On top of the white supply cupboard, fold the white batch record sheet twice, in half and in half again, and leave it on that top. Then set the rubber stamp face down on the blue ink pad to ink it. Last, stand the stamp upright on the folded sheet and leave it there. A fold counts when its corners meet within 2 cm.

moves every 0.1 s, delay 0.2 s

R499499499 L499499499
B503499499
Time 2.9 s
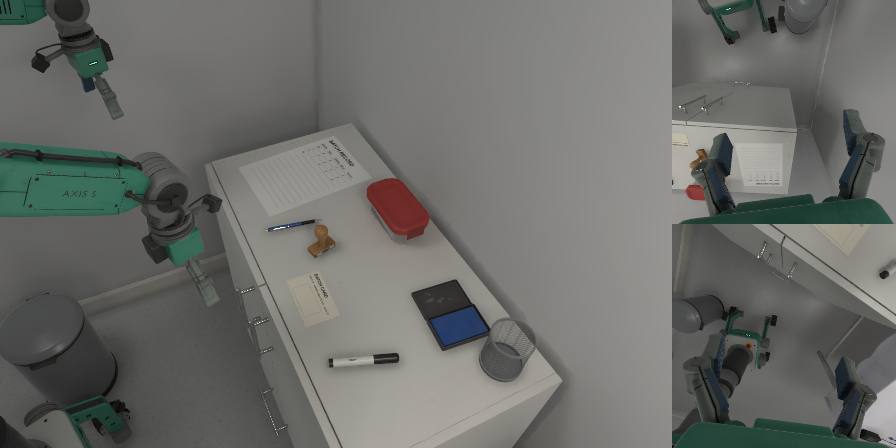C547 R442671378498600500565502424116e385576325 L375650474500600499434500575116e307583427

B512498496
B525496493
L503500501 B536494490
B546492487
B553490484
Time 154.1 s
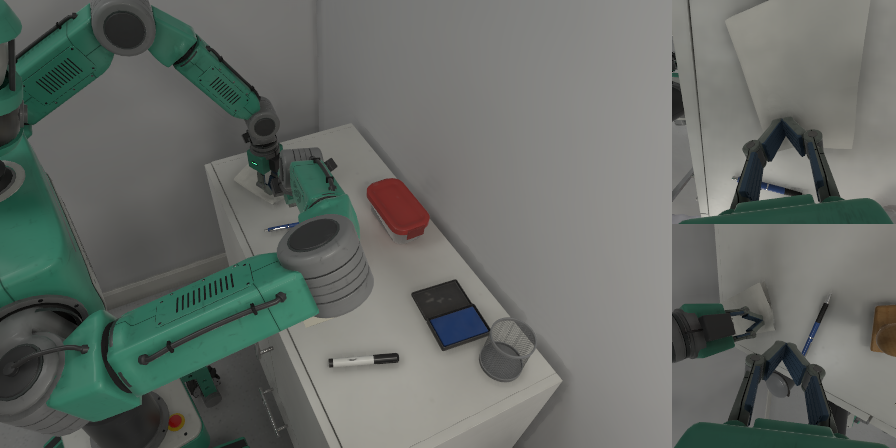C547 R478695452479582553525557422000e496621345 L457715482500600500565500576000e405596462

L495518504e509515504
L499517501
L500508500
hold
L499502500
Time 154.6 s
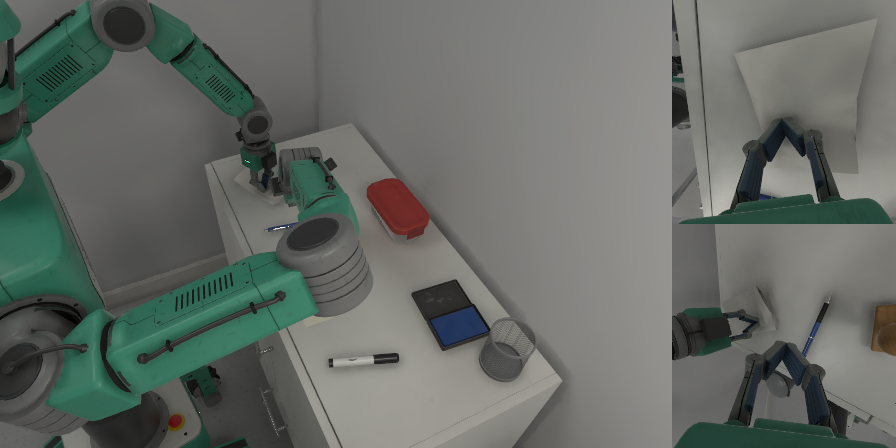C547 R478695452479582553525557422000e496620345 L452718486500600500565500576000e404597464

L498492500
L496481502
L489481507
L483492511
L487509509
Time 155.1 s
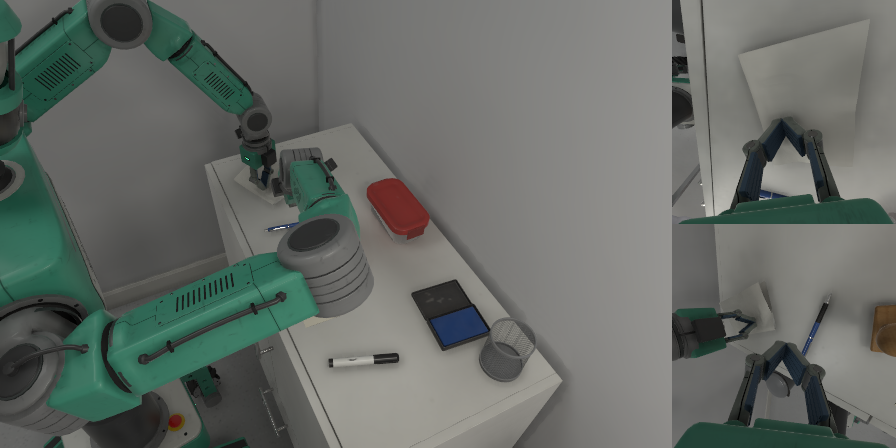C547 R478695452479582553525557422000e496620345 L452715487500600500565500576000e403594464

L495519505
L498517501
L499508499
hold
L499504499
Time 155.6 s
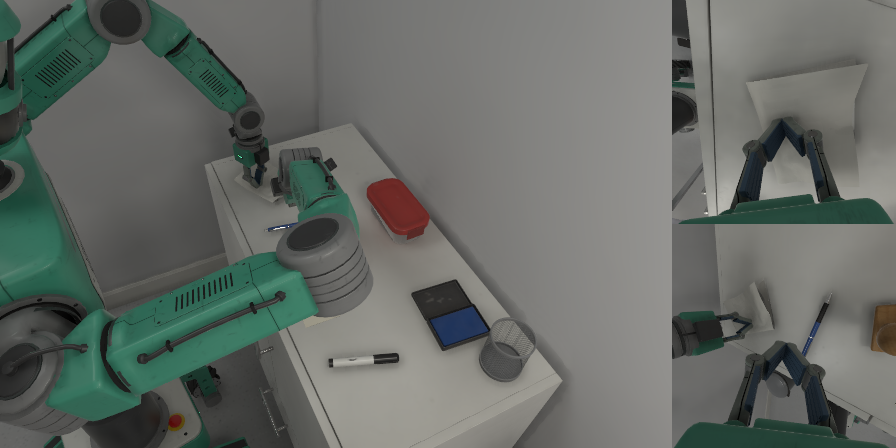C547 R477695452479582553525557422000e496620345 L447718490500600500565500576000e402595468

L498493499
L496481500
L490481506
L484491510
L488507509
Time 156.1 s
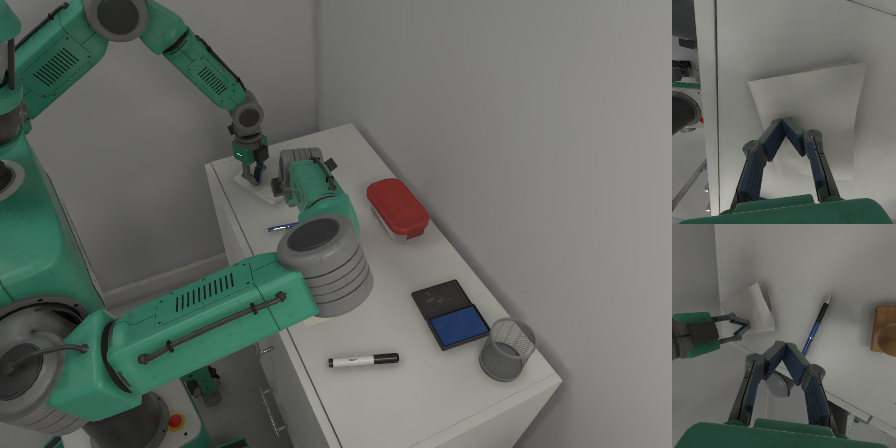C547 R478695452479582553525557422000e496620345 L447715490500600500565500576000e400593467

L495518504
L499517501
L500509499
L499506499
L499504499
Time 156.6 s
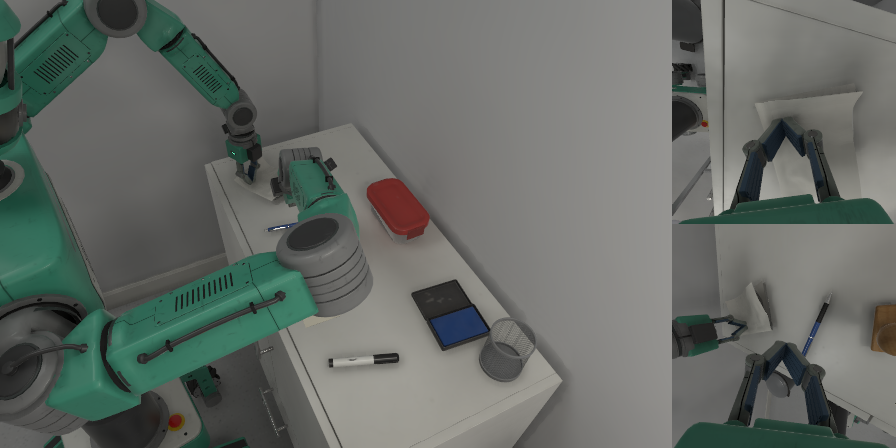C547 R477695452479582553525557422000e496620345 L443718494500600500565500576000e399594471

L498493499
L496482500
L490482506
L484492511
L488508509
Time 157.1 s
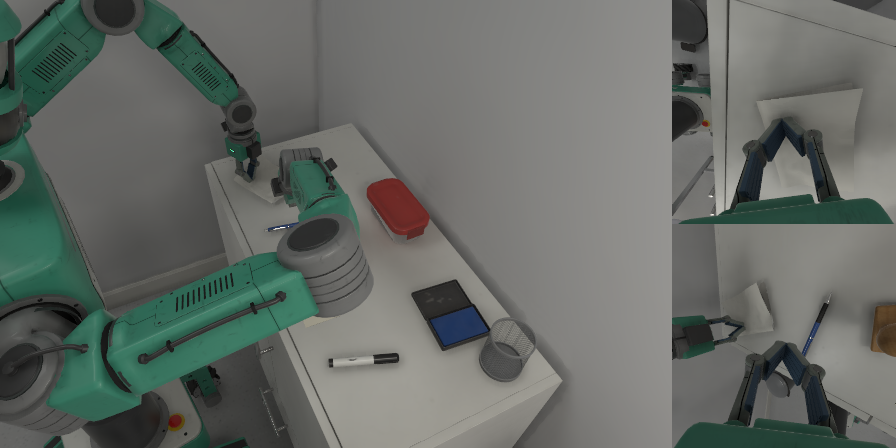C547 R478695452479582553525557422000e496620345 L442715494500600500565500576000e398592471

L495518503
L499516500
L500507499
L499506499
L499504499
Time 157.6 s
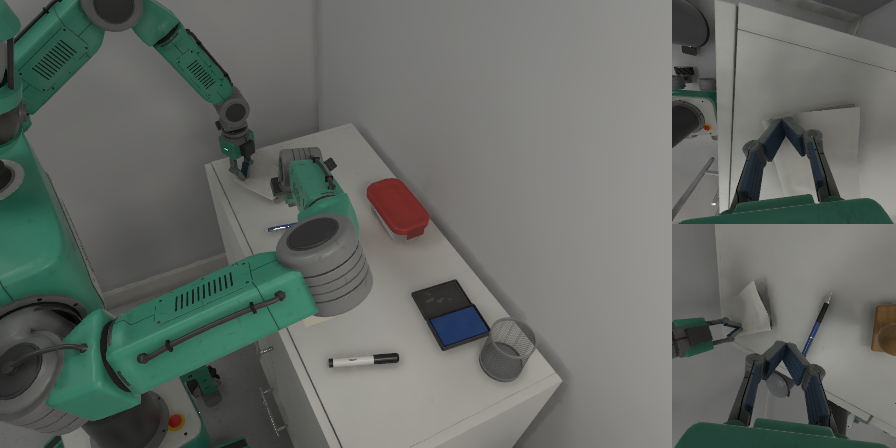C547 R477695452479582553525557422000e496620345 L438718497500600500565500576000e397593474

L500495499
L500485499
L500477499e495488492
L500474499
L501475500
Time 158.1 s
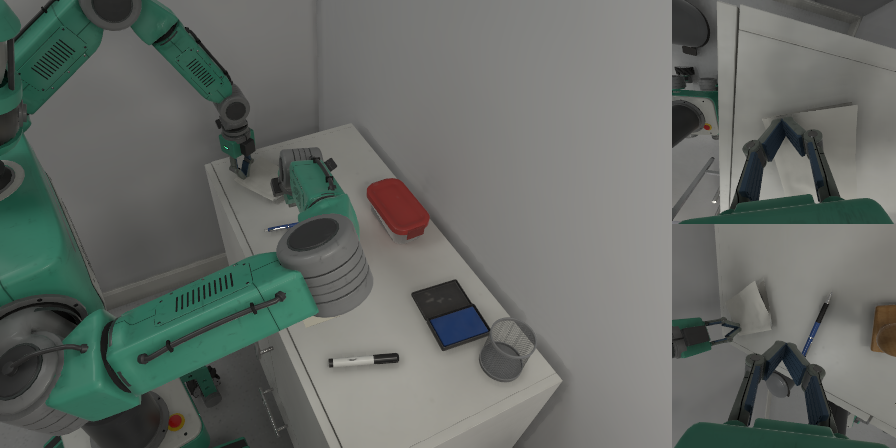C547 R478695452479582553525557422000e496620345 L438716497500600500565500576000e396591474

L503476502
L507477504
L508479504
L505486502
hold
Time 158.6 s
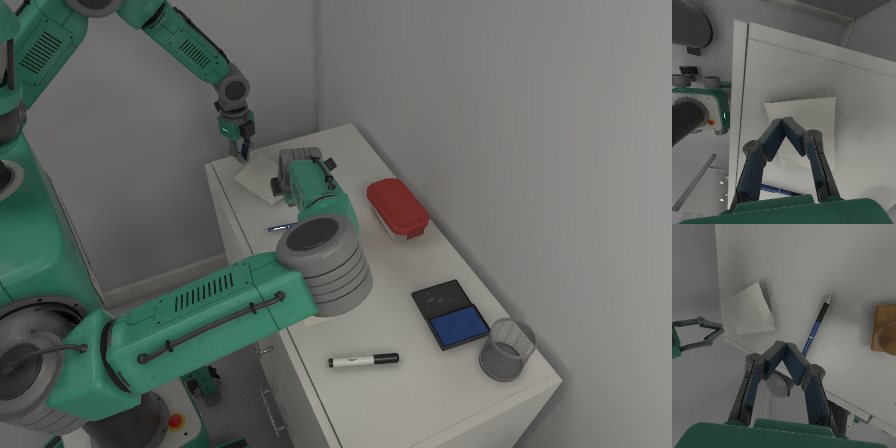C547 R477695452479582553526557422000e496620345 L440703498500600500565500576000e391584470

hold
hold
R499498499
L500499499500498500514
L505499500500492500510
L510498501500485500520
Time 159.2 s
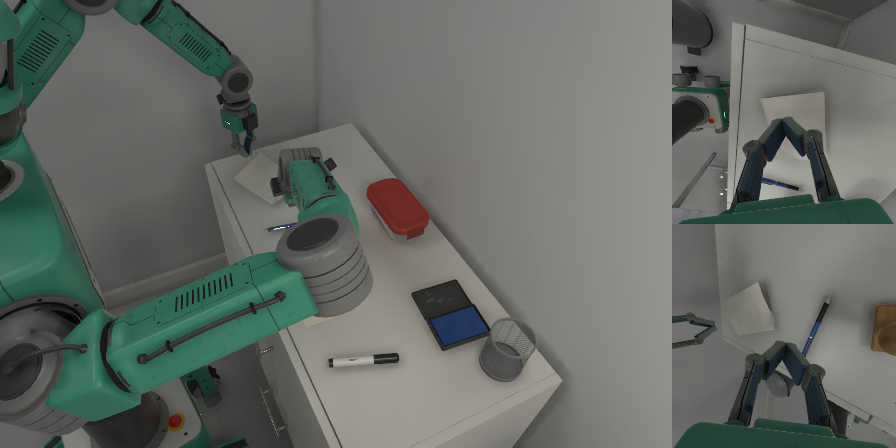C547 R477695452479582553526557422000e496620345 L441700499500600500565500576000e391583470

L512498501500482500500
L511499501500482500519
L511500501500482500500
L510500501500482500529
L509499500500482500500
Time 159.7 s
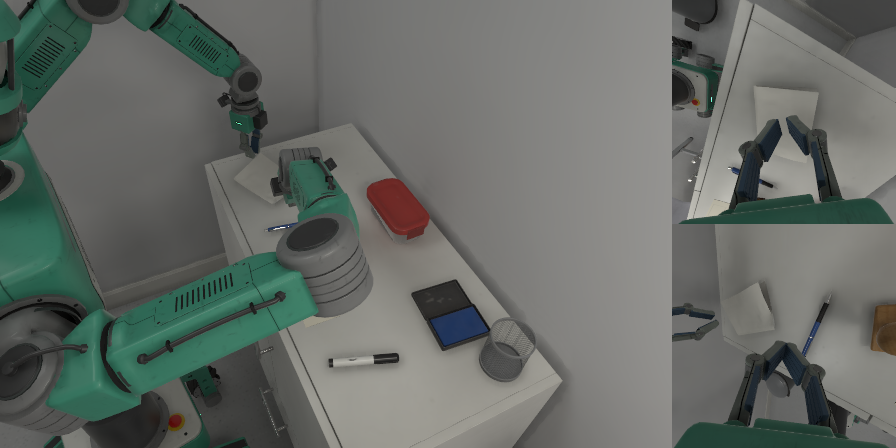C547 R477695452479582553525557422000e496620345 L446700500500600500543501590010e395586467

L509499500501482500511
L508500499501481500500
L508500499500482500510
L508500500500482499500
L507500500500482499509
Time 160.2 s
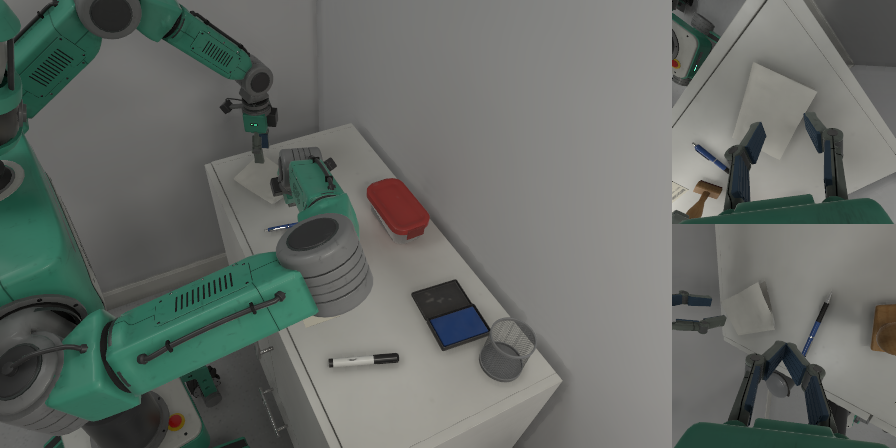C547 R477695452479582553526557422000e496620345 L452701499499600500509500600050e400590462

L506501499500482500500
L505501500500482500510e507510501
L505501500500482500500
L504501500500482500509e505508502
L503502499500482500500e503508504
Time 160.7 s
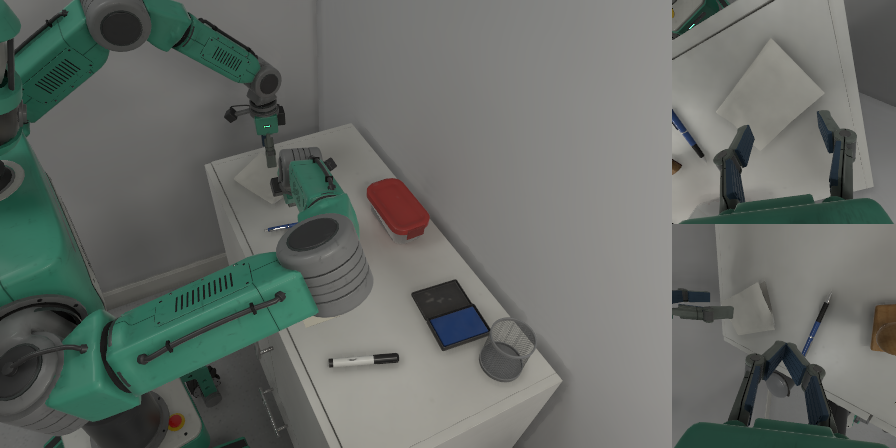C547 R477694451479582553525557422000e496620345 L456702499499600500474500597080e404594460

L503501499500482499510e502507506
L502502499500482500500
L502503499500482500500e504508503
L502507498500485500500e503509507
L501510499500488500500
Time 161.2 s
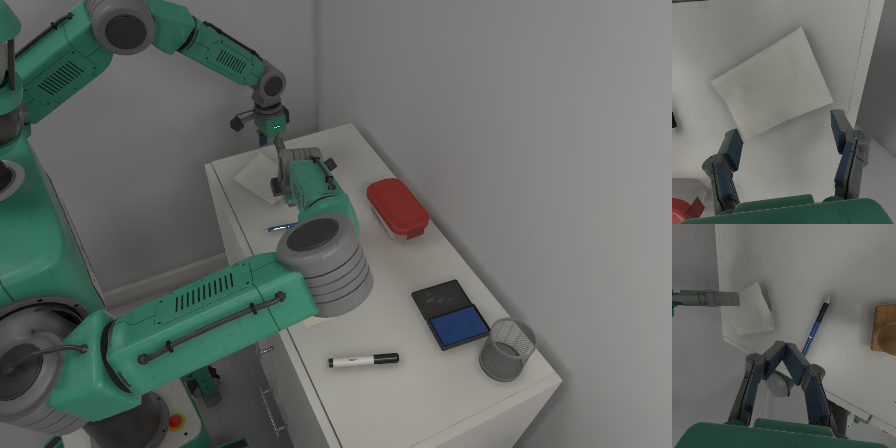C547 R477695452479582553525557422000e496620345 L459703498500600499442500582099e405596460

L500514499500490500500
L501516499500491499500
L501516500
L500514500500498500500
L499513500
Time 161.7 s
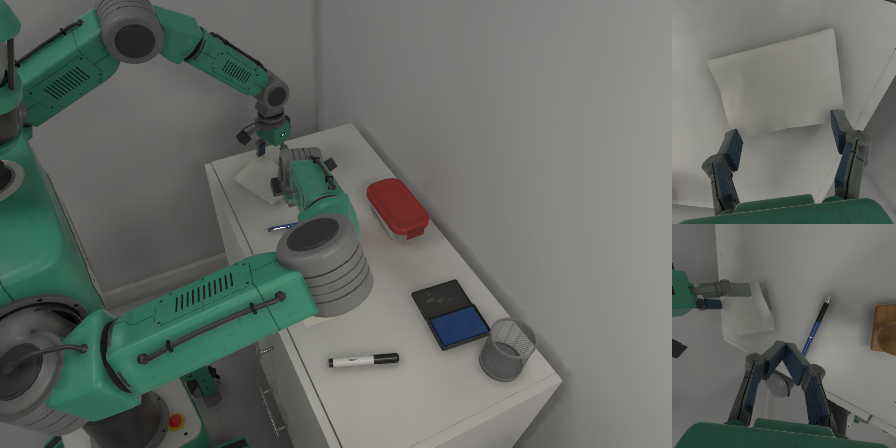C547 R477695451479582553525557422000e496620345 L460711497500600499425501566099e408601462

L500511500
L499509500
L499506500
L499503499
hold
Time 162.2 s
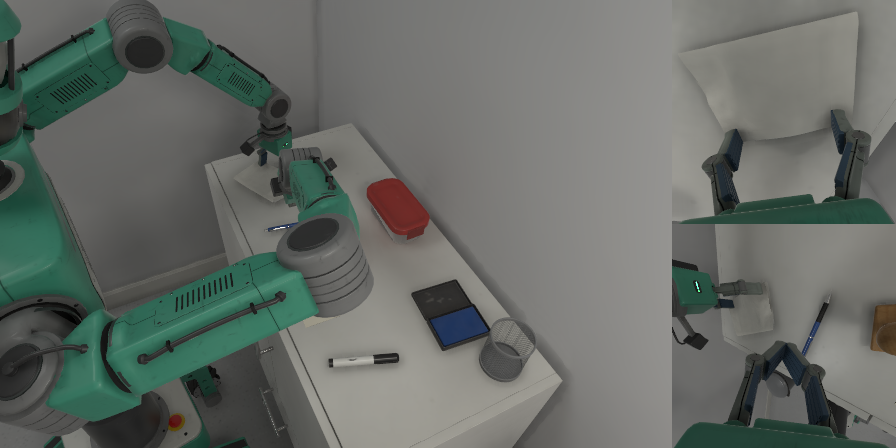C547 R477695451479582553525557422000e496620345 L461718498500600499424500564099e410606463

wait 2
L498499500500500500490
L498498500500500500490
L499497500500500500490
hold
L499499499500500500497
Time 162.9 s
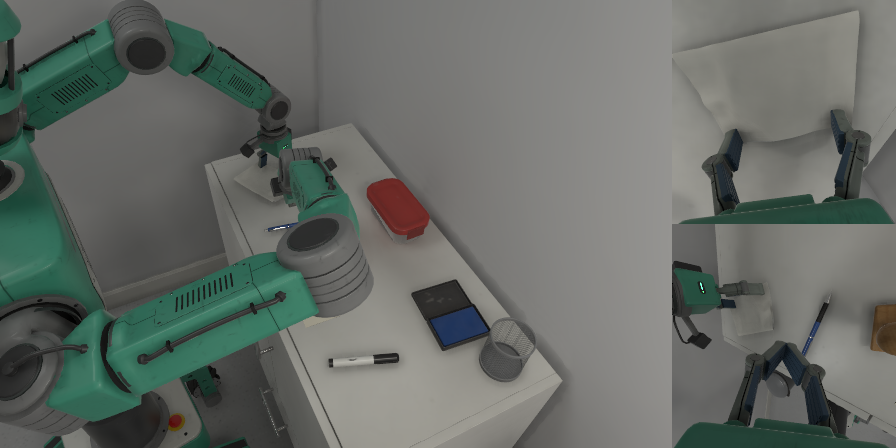C547 R477695451479582553525557422000e496620345 L461719498500600499424500565093e410607463

hold
hold
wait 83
L499499500500500499509
hold
hold
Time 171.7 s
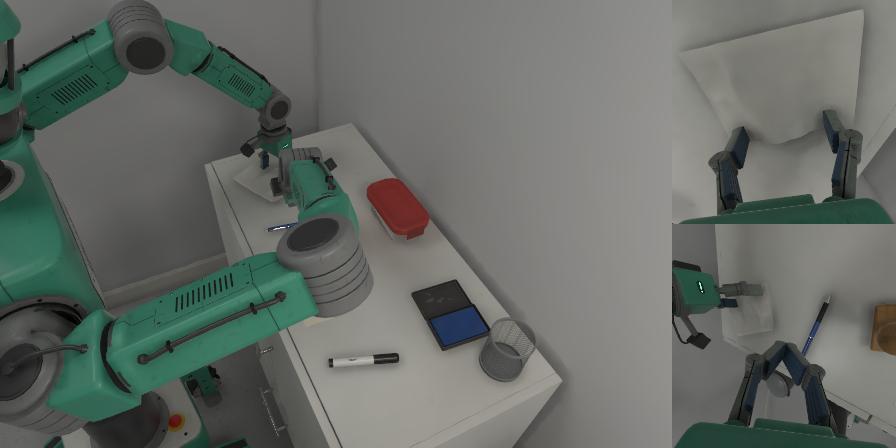C547 R477695451479582553525557422000e496620345 L461719498500600499424501565087e410606463

L499499499
hold
hold
hold
hold
hold
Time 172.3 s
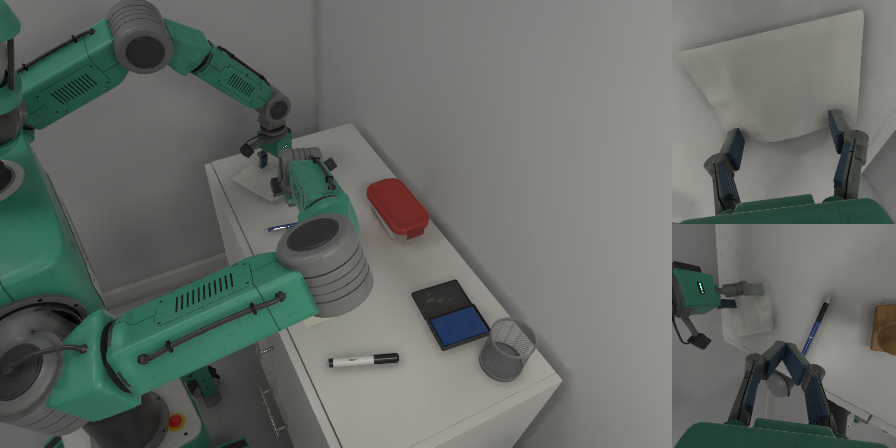C547 R477695451479582553525557422000e496620345 L461719498500600499424501565096e410606463

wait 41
L499498500500500500503
hold
L499496500
L499490500
L498483499
L498477499
L496473499
L492470500
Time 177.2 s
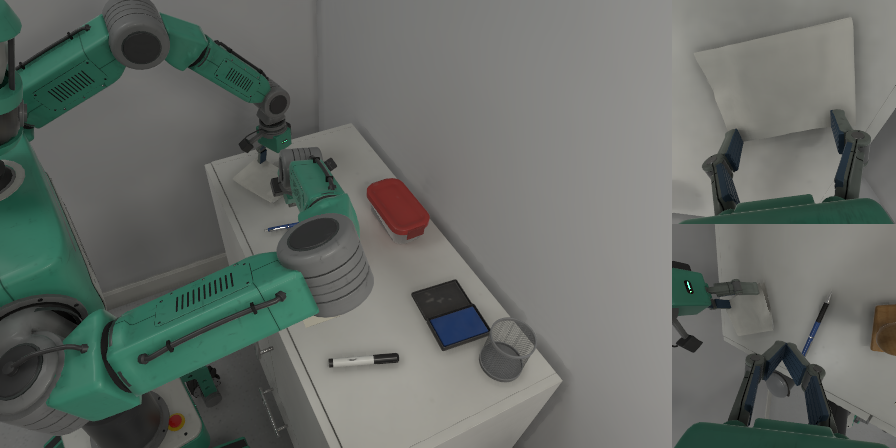C547 R477695451479582553525557422000e496620345 L461714498500600499424501564099e409604463

L491475500
hold
hold
L500499500
hold
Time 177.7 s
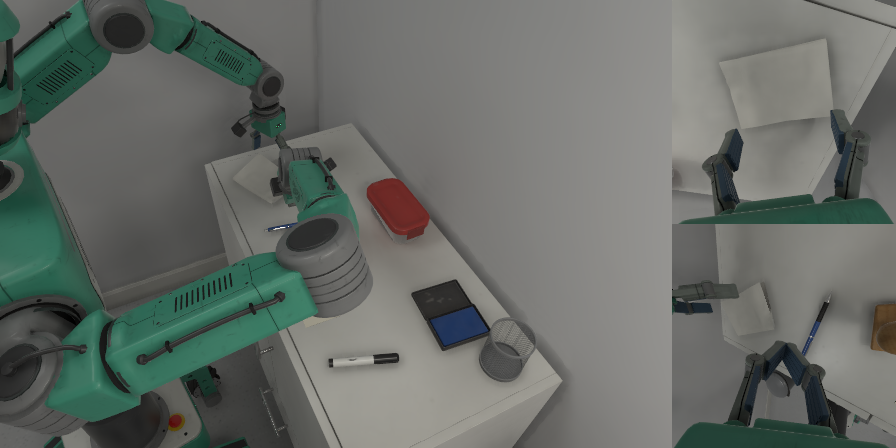C547 R477694451479582553526557422000e496620345 L458703497500600499424501565099e405595460

hold
hold
L499498500
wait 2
L494498500501508500500
L489498501501516500503
L486498502500519500500
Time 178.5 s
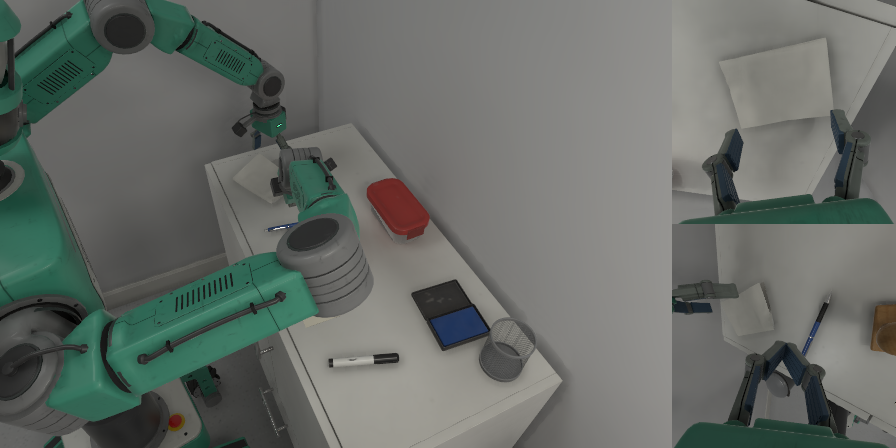C547 R477695451479582553525557422000e496620345 L458703498500600499424501565099e405595460

L486498502499519500500
L488498503500519500494
L489499502500519500494
L489500501500518500500
L489500501500518500500
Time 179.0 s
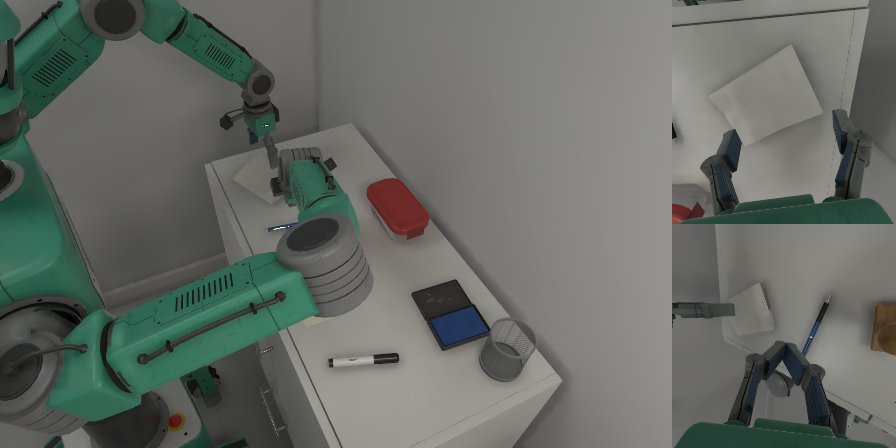C547 R477695452479582553526557422000e496620345 L452703499500600499450501586102e400591465

L490499501500519500500
L491498501500519500500
L492499501500518500500
L492499501500518500497
L492500500500519500500
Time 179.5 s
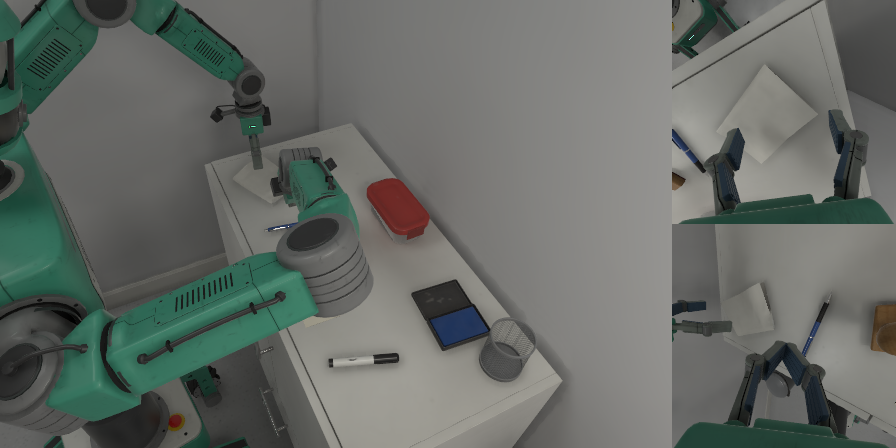C547 R477695452479582553525557422000e496620345 L446703501500600499484501599096e395589471

L493500500500519500500
L494499500500518500500
L494499499501518500500
L494500499501519500500
L495500499500519500503
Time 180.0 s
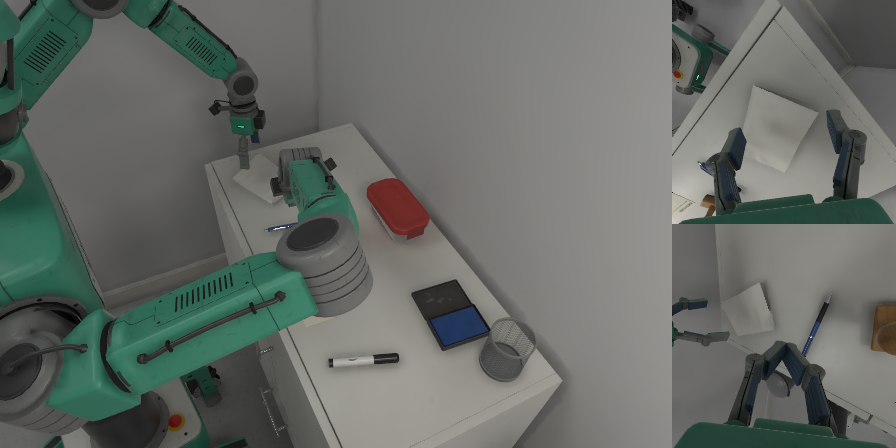C547 R477695452479582553525557422000e496620345 L443704502500600499519501598093e391588476

L495500498500518500500
L495501497500517500497
L496501498500515500500
L497503498500512500492
L497504498500509500500
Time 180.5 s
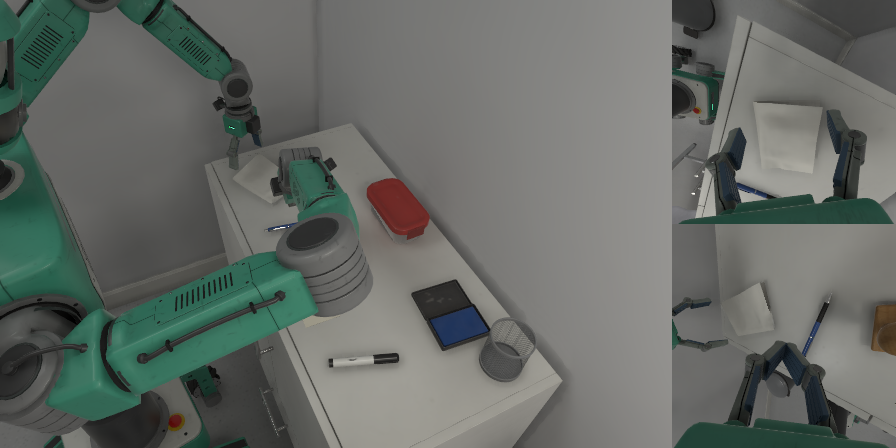C547 R477695452479582553526557422000e496620345 L441705502500600500552500585097e388587480

L498504498500508500500
L498502499500505500500
L499500499500502500500
hold
hold
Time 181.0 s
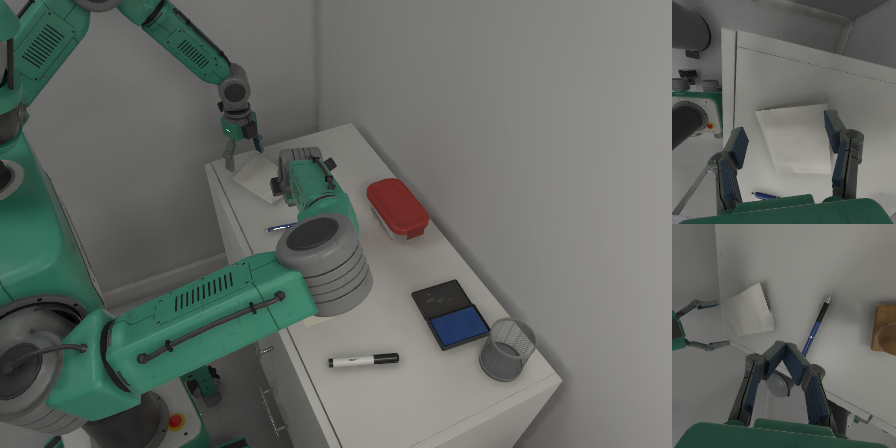C547 R477695452479582553525557422000e496620345 L440707502499600500566500575089e387589482

L499506500
L500514500
L500517500
L500516499
L499513499
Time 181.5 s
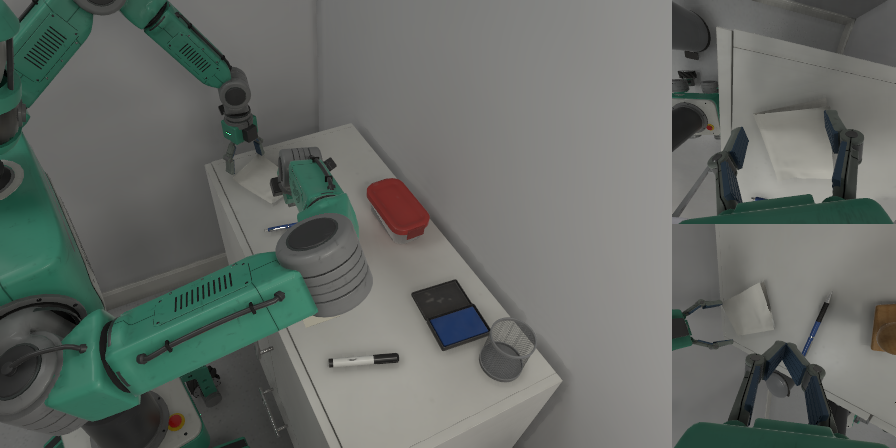C547 R477694452479582553526557422000e496620345 L440711502499600500567500575089e389591483

L499510499
L500506499
L499502499
hold
hold
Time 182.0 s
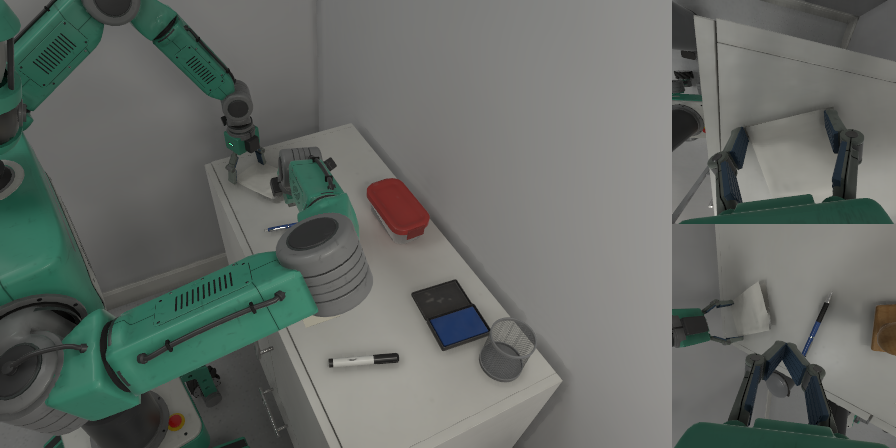C547 R477695452479582553526557422000e496620345 L440718502499600500567500575089e392596484

L499499499500500500494
hold
L500498500
L500498500500500500504
hold
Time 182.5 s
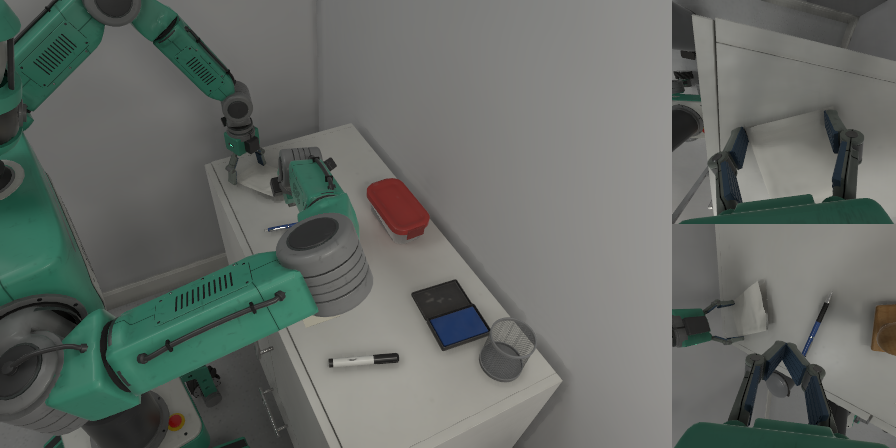C547 R477695452479582553526557422000e496620345 L440719502499600500567500575084e392596484

hold
L499498499500500500490
L499498499500500500490
L499498499500500500490
hold
L499498499500500500497
hold
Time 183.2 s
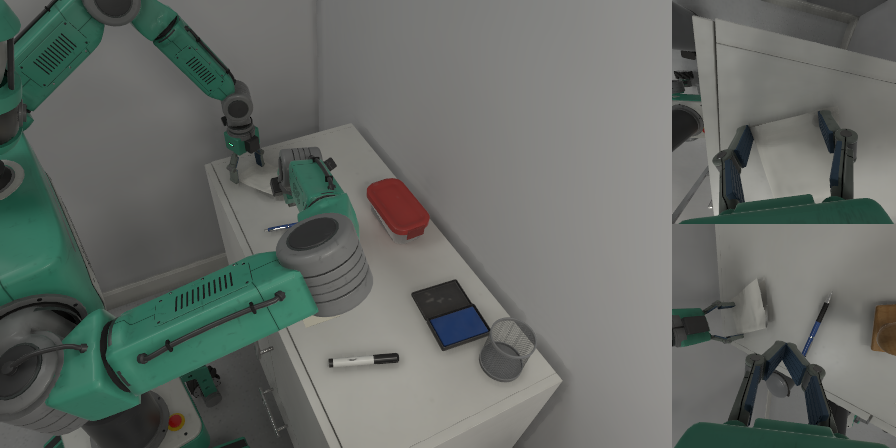C547 R477695452479582553526557422000e496620345 L440718502499600500567500575073e392596484

L499499499500500500497
hold
L500498499
hold
hold
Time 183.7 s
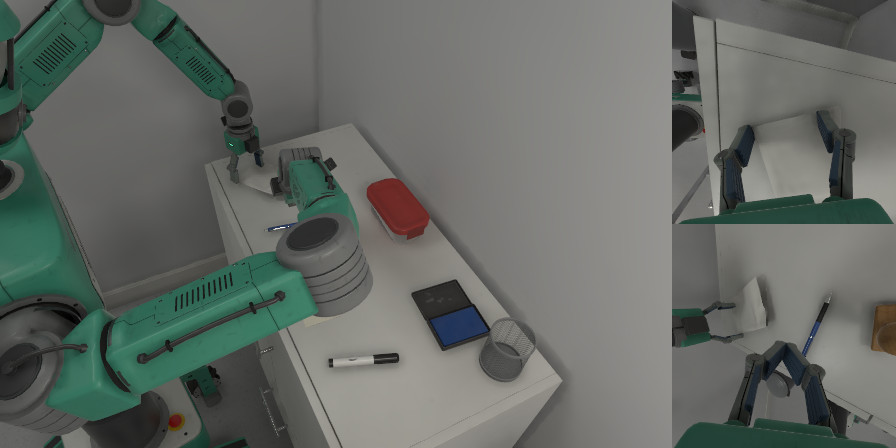C547 R477695452479582553526557422000e496620345 L440718502499600500567501575076e392596484

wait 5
L499499499
hold
hold
L500497499500500500511
L500494499500500500518
L500488499
L499483499
L500477500
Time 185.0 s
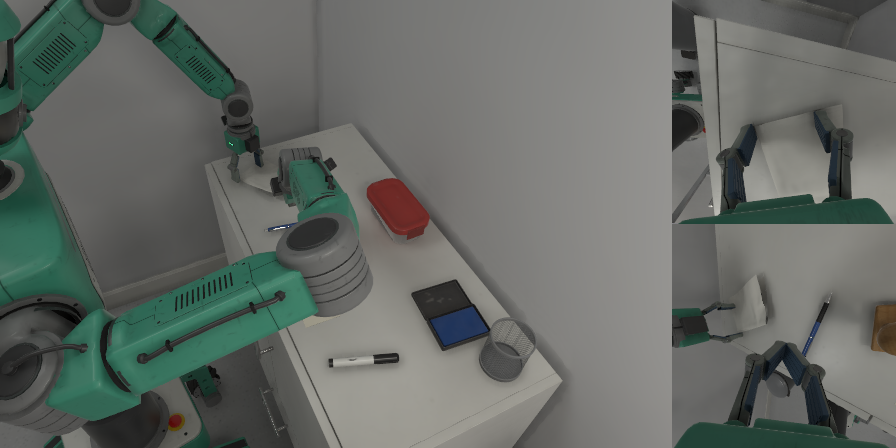C547 R477695452479582553526557422000e496620345 L440717502499600500567501575071e392595484

L502475501
L502484500
hold
hold
hold
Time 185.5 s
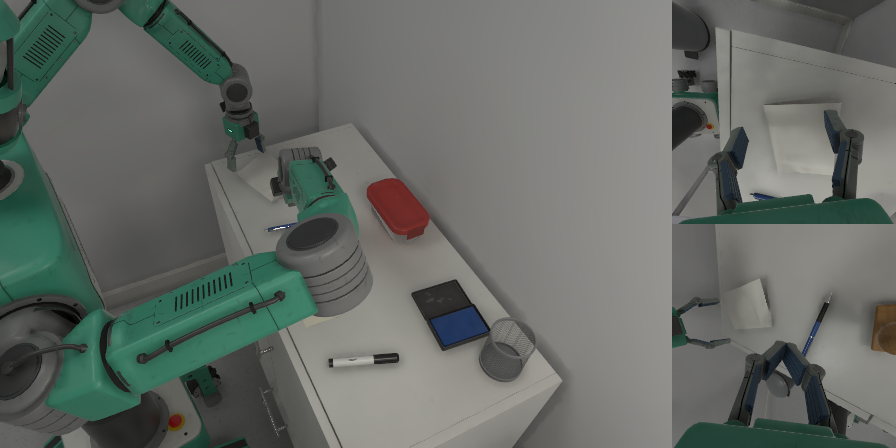C547 R477694452479582553526557422000e496620345 L441708502500600500567500575089e388590483

L502497505504502496516
L506497510509505492500
L507500511511506490500
L506504508511506490500
L503509504507504493500
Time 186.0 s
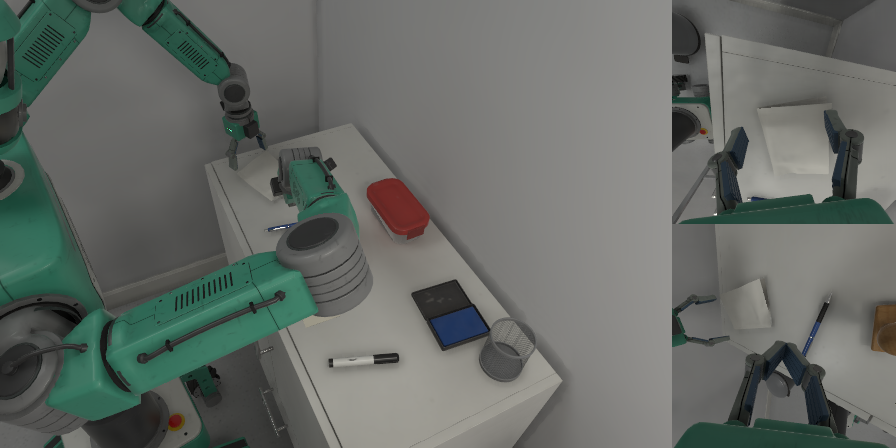C547 R477695452479582553526557422000e496620345 L442707505505600506569492572089e388588481

L500513501
L499515499
L499513500
L499508499
L499503499
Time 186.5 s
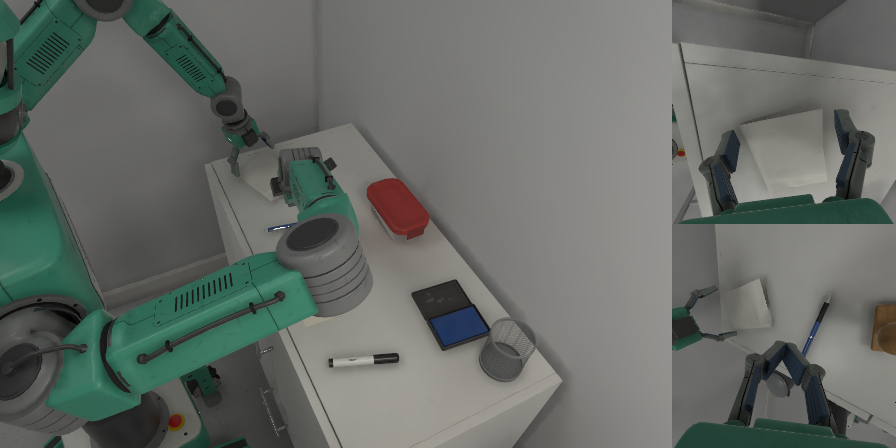C547 R477695452479582553526557422000e496620345 L444714507516598516572478566105e393590477

hold
hold
L500499499500500500493
L500498499
hold
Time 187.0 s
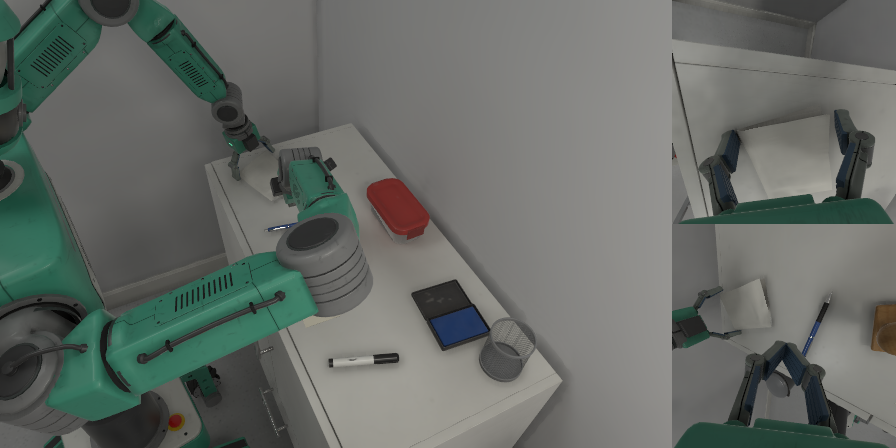C547 R477695452479582553526557422000e496620345 L444716507516598516571478566105e394592478

hold
hold
hold
hold
hold
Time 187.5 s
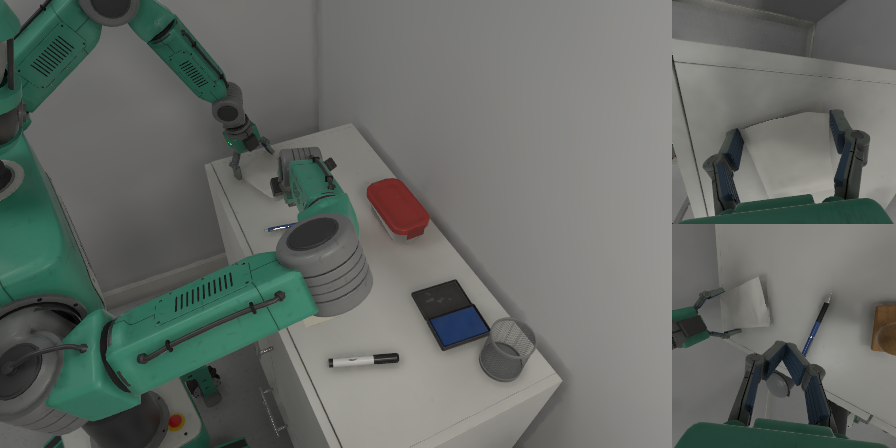C547 R477695452479582553526557422000e496620345 L444716507516598516572478566098e394592478

L499498499500500500493
L499499499498500502500
L498500499496500504490
L498502500495500505500
L499502499494500506490
L499501499496500505490
L499500498498500502490
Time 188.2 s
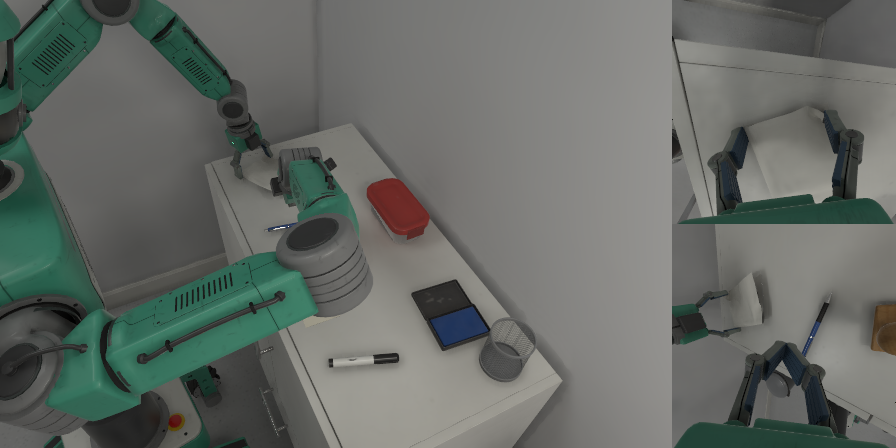C547 R477695452479582553526557422000e496620345 L444717507509599510573487567088e393594482

L498501498499500501500
hold
hold
hold
hold
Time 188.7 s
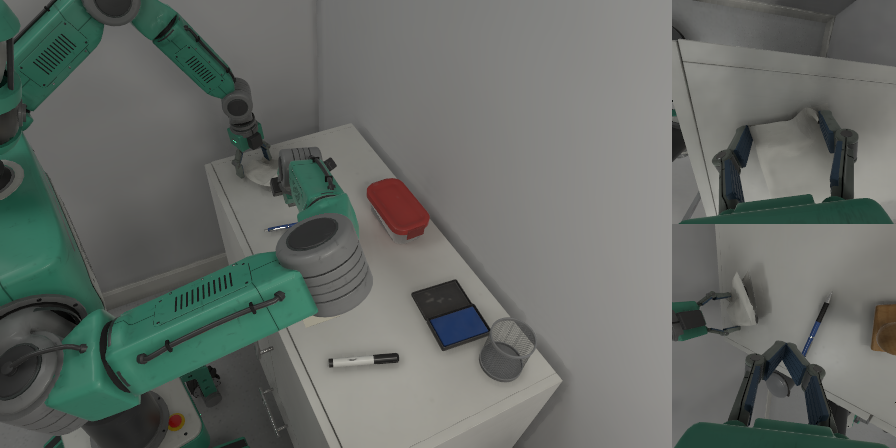C547 R477695452479582553526557422000e496620345 L444717507506600507573491568079e392596484

hold
L499499500500500500514
hold
hold
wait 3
L500498499500500500512
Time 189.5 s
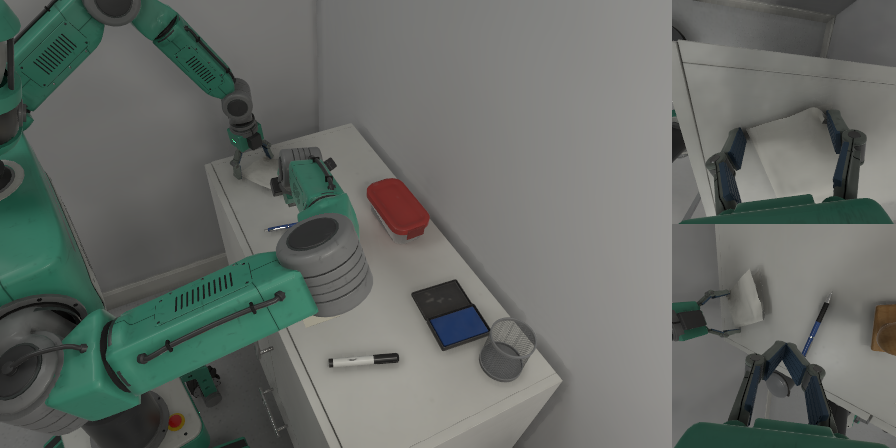C547 R477695452479582553526557422000e496620345 L444718507506600506573491568093e392596485

hold
L499498499
L499497499
L499495499
L500489498499500501500
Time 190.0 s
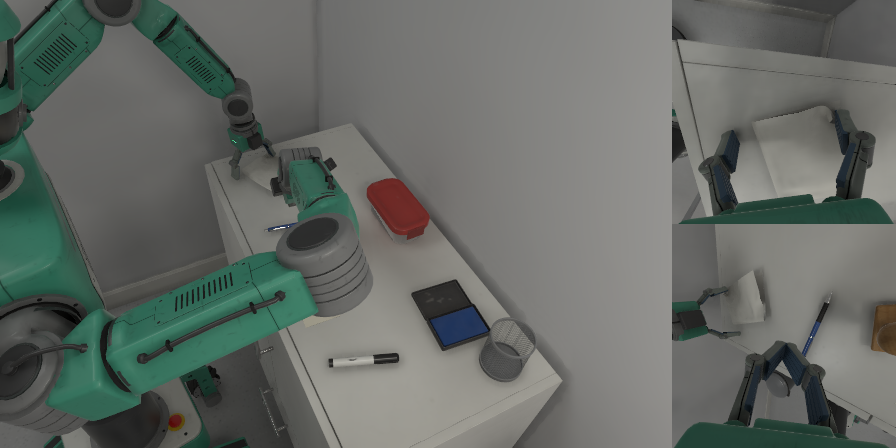C547 R477695452479582553526557422000e496620345 L444718507506600506573491568105e392596485

L500480498498500502500
L499474499497500503500
L498472500495500505500
L498479501496500504500
L499490500
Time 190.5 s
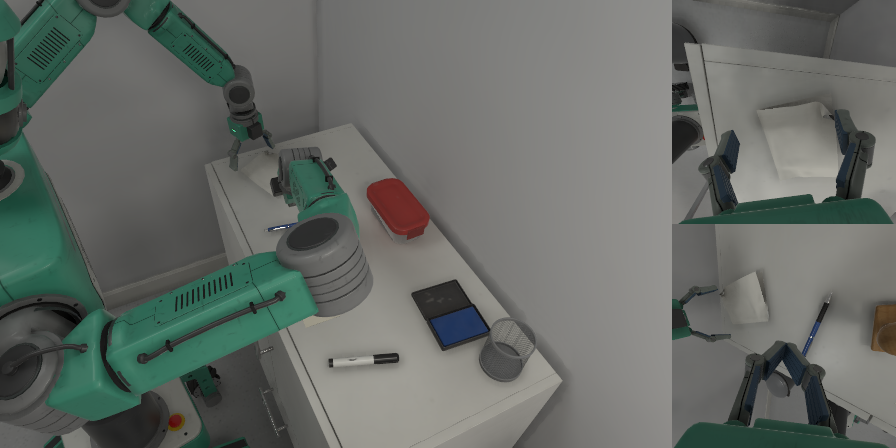C547 R477694452479582553526557422000e496620345 L444709507502600503573496568105e389593485

hold
hold
L500499500500500500465
L500501502501500499500
L501504505502499498460
L501507503502499499460
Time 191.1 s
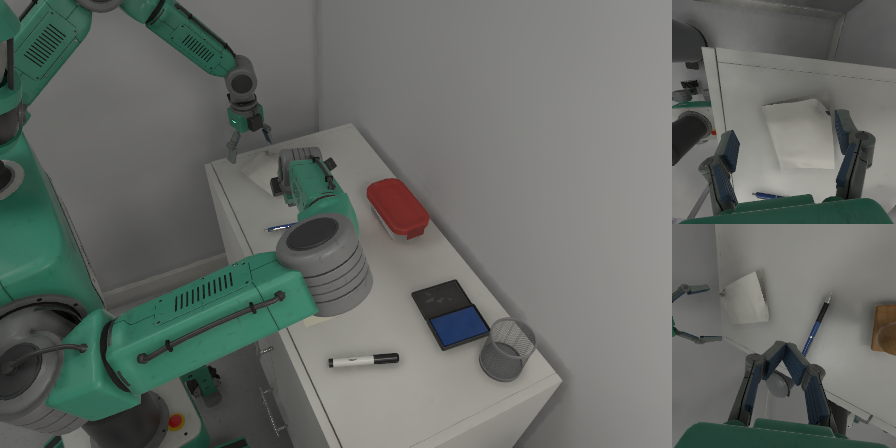C547 R477695452479582553525557422000e496620345 L444705507500600500573500568105e386592487

L500509500501500500460
L500509500500500500481
L500508500
L500510500
L499514499
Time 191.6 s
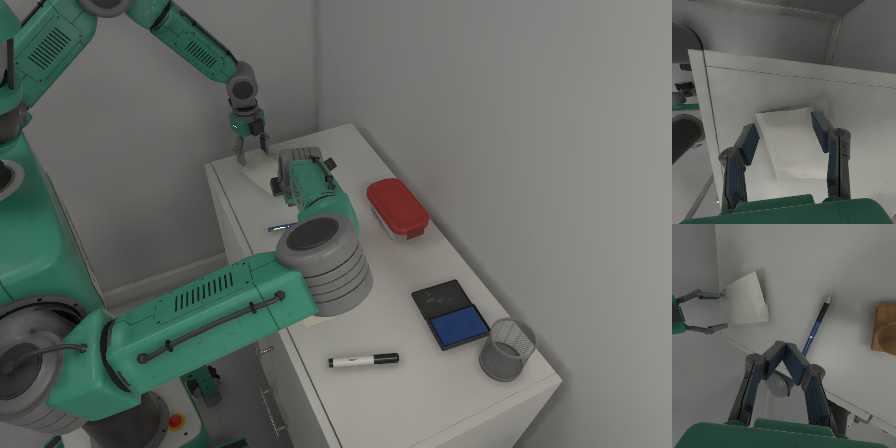C547 R477695452479582553526557422000e496620345 L444710509501600502573498569065e388594487

L499514499
L500511499
L499507499
L499502499500500499506
L500502500
